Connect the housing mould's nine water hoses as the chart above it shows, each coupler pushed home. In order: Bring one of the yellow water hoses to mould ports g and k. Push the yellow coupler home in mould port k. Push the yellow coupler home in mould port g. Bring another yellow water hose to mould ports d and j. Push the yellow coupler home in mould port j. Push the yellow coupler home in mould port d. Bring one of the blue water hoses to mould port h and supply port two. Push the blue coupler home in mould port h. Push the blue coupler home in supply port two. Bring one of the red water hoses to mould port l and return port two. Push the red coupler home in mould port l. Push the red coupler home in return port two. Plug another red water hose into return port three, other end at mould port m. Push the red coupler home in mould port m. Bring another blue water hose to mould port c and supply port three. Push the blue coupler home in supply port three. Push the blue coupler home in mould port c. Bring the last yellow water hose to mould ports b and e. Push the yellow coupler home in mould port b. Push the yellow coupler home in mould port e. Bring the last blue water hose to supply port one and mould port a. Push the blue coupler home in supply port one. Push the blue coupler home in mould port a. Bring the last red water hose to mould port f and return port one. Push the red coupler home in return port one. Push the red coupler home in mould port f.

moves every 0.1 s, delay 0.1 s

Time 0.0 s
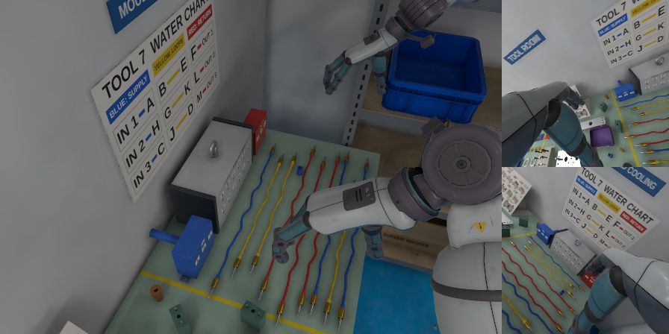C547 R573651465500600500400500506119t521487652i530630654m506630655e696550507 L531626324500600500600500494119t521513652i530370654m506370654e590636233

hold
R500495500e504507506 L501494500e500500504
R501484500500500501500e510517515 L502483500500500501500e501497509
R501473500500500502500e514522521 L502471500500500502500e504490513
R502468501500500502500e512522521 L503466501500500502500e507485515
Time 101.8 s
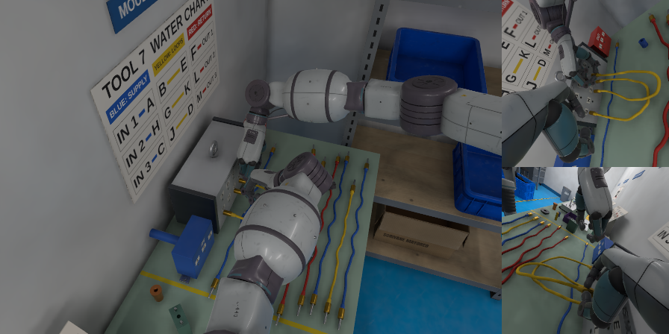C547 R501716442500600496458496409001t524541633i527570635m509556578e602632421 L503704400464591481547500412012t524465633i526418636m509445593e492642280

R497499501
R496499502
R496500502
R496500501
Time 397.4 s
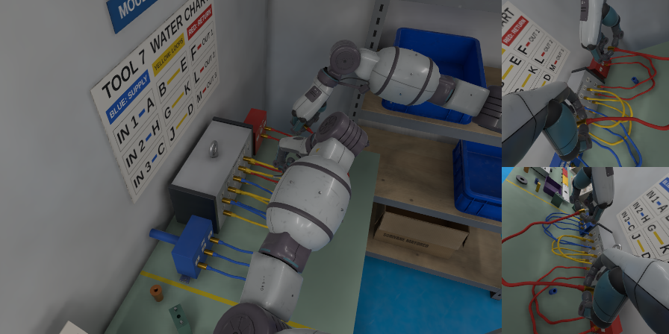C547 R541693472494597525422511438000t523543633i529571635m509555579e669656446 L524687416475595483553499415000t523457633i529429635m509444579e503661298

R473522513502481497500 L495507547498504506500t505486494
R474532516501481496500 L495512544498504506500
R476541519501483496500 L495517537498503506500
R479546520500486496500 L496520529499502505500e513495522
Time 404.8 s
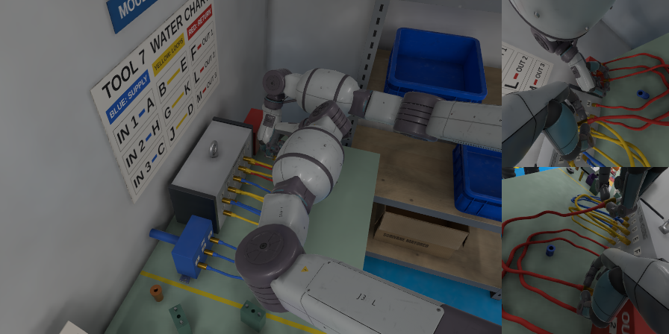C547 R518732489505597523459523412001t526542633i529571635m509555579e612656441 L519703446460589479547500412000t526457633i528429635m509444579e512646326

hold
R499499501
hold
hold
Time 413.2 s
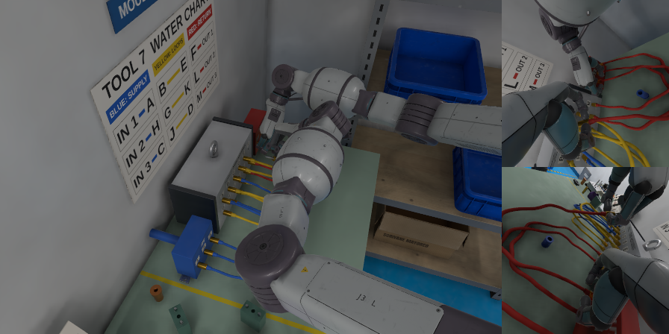C547 R513728490477596515467507406015t524532633i526581635m509554593e615659440 L519704446460589479547500412000t528458634i533429636m509444579e512646326

R515464497497509506500t500502501 L500498501500502499500
R519466498498512506500t500503500 L500500503499505497500
R518474501499514505500 L498501506498510495500
R515484504500515504500e539504502 L497502509498513494500
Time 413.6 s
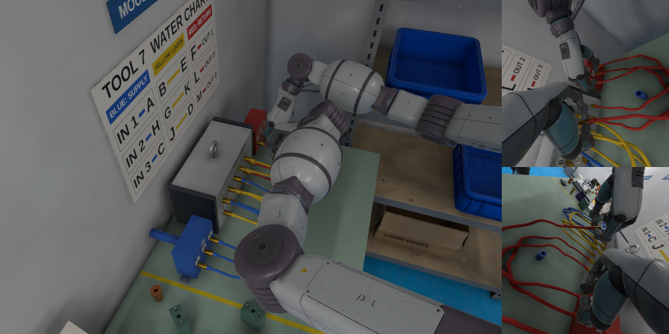C547 R519715489473595516454502411013t524534633i526581635m509554593e630662442 L519703447461590480543498410000t528458634i533429636m509444579e511646326

R513489506501516503500 L494503511498514492500
R512490507501516502500 L495503512498515491500e493491498
R513491508501516502500 L496504512498515491500e491483501
R514491509502515503500 L496503511498515492500e491482503
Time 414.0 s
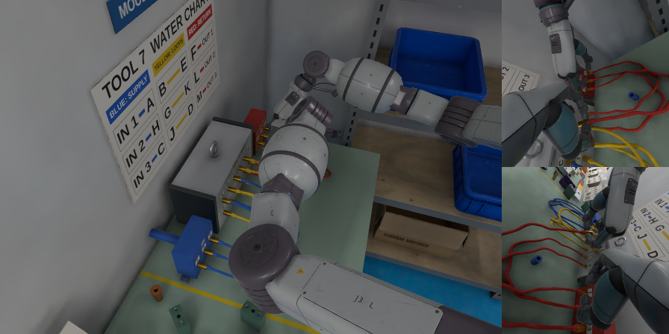C547 R525711492475594523435501424012t524535633i526581635m509554593e645663443 L518705452467593484523491403000t528458634i533429636m509444579e509644325

R514491509502516503500 L495503511498515492500e496488503
R513493507502516502500 L496504511498515491500e500495504
R512491507502516502500 L496503512498515491500e503498506
R513490506502515502500 L495505512497514491500
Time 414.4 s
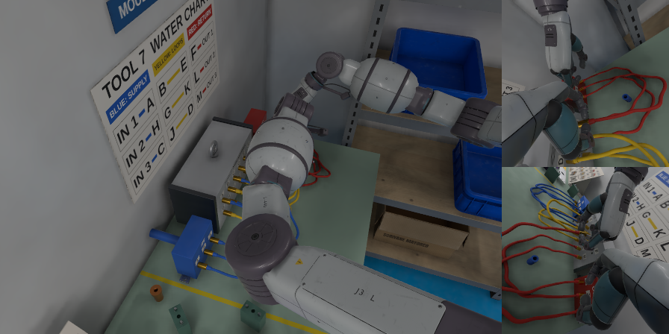C547 R530707496478592532420501441012t524535633i526581635m509554593e656664443 L517706456474596486501486401000t528458634i533429636m509444579e507638326

R514492506502514503500 L495510512496513490500e510498514
R512494506502511502500 L493513512496510490500e513492518
R510498505501508501500 L490515511495506490500e517492522
R506500503501505501500 L489516510495503491500e522497523
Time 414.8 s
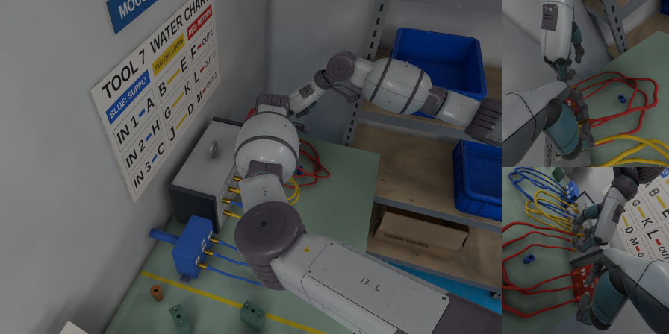C547 R535704498482591537410500456012t524535633i526581635m509554593e665663442 L515711461485598484483482403000t528458634i533429636m509444579e511637332

R505504501 L490518507495501493500e524502522
R503503502 L493514504497499495500e519502516
L496505502499499498500e510499508
Le503499502
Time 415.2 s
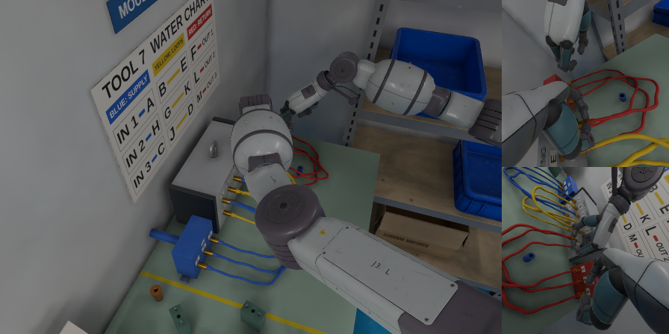C547 R537704499483591538409500459012t524535633i526581635m509554593e668663441 L511717463494597479480478405000t528458634i533429636m509444579e520636340

Lt503485492
R500501499 Lt499484491i497514492
hold
hold
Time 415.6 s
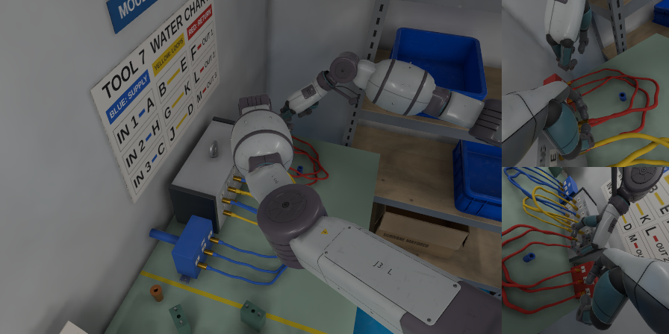C547 R537705499483591539409500459012t524535633i526581635m509554593e668663441 L511717463494597479480478405000t527457634i531429636m509444579e521636341

hold
hold
L494498502499501502500
L489498503498501503500
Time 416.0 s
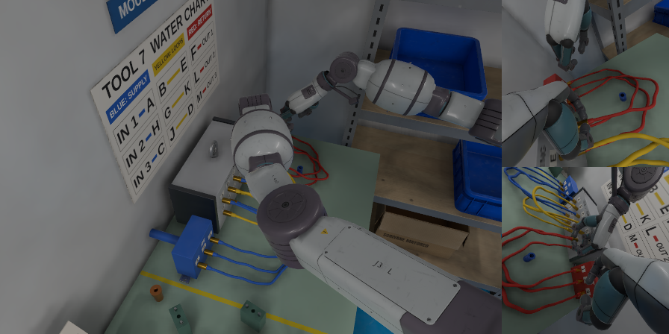C547 R537705499483591539409500459012t524535633i526581635m509554593e668663441 L511717463493597479480478405000t526457634i529429636m509444579e521636341

L491498503
hold
L500500500500500501500
L500499500
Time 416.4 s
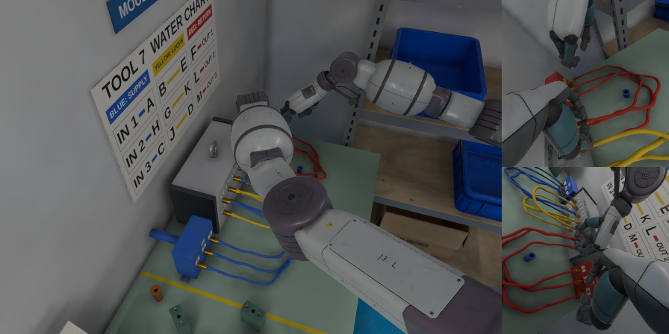C547 R537705499483591538409500459012t524535633i526581635m509554593e668663441 L508717464491597477480475405000t526457634i529429636m509444579e523634344

hold
L500500501
L501500503
L501500503
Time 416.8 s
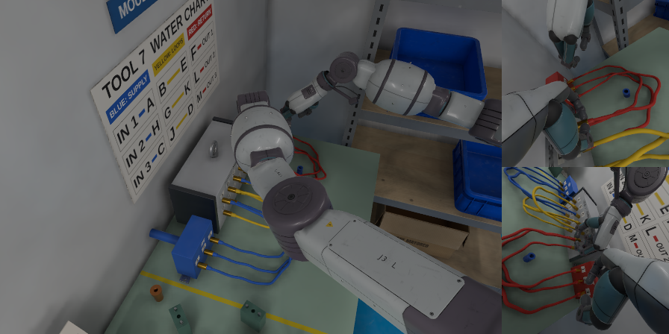C547 R537705499483591539409500459012t524535633i526581635m509554593e668663441 L508716464490597477480475405000t526457634i529429636m509444579e523634344

hold
hold
hold
L500501500501500500500
L500502501
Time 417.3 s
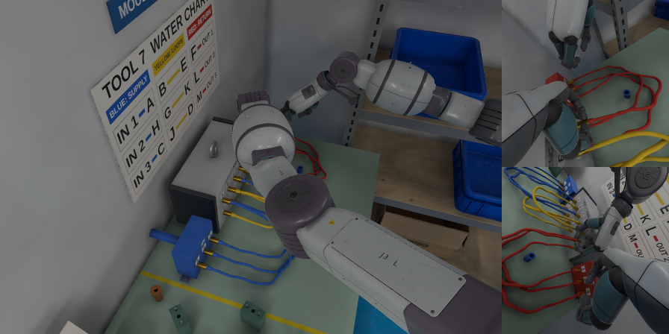C547 R537705499483591539409500459012t524535633i526581635m509554593e668663441 L508716464490597477480475405000t526457634i529429636m509444579e524634344

L499502501
L499500502
L497499502
L496499502
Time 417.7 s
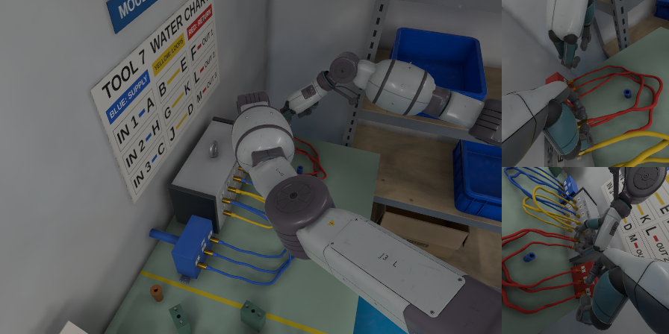C547 R537705499483591538409500459012t524535633i526581635m509554593e668663441 L508717465490597478480476405000t526457634i529429636m509444579e524634345

L495499502
L495500502
hold
hold
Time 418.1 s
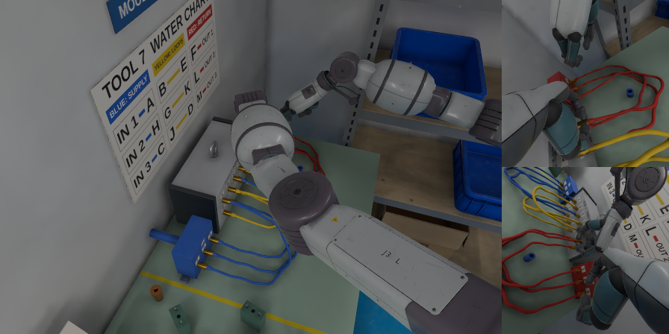C547 R537705499483591539409500459012t524535633i526581635m509554593e668663441 L506717466490597478480476405000t526457634i529429636m509444579e526634346

L499500500
hold
hold
L496497501505501502500t500486493i501514492
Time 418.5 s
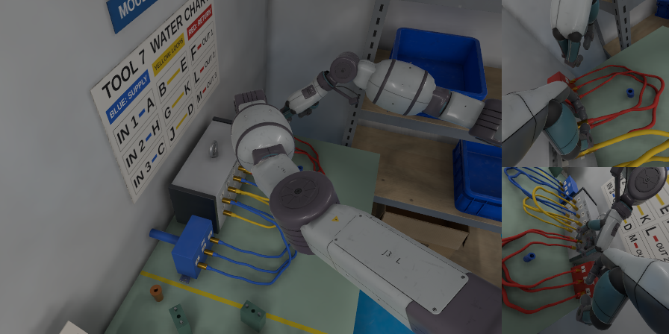C547 R537705499483591539409500459012t524535633i526581635m509554593e668663441 L506717466490597478480476405000t526457634i529429636m509444579e526634346

L494495502511502504500t500487494i500513493
L492494501514502506500i500512493
L492494501514502506500t499491495i500509495
L494496501509502504500t500497499i502504498
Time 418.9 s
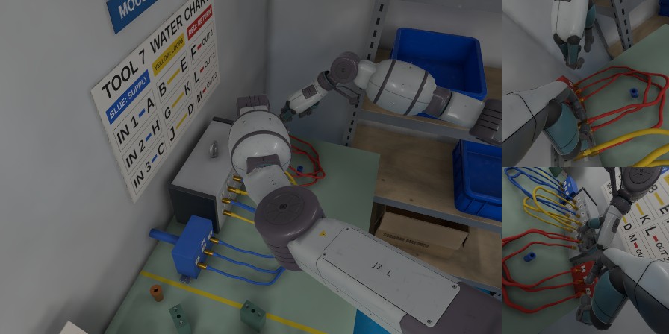C547 R538704499482591538409500459012t524535633i526581635m509554593e668663441 L506715467485598489479486403000t526457634i527429637m509444579e518637338

L497499500t501500500i501501499
L501501500501501501500t501500500i501500499
L503501499501502501500t500501499i501499499
L507501498501504502500
